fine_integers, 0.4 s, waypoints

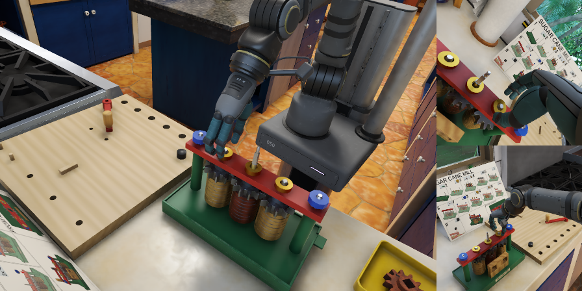R 519 39 172, 0 0 -100, 99 12 0, 37, tips 13 15 104, 17 64 105, 3 65 105. Base. Camera 846 267 471, -63 -48 -61, -67 74 11
51933,3892,17151,20805,23497,29,3656,1331,1528,10413,1729,6367,10528,332,6522,10526,0,0,0

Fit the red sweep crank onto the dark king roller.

51859,-466,20368,20810,23497,28,3746,1232,1432,10413,1728,6457,10528,331,6387,10499,-9,31,0
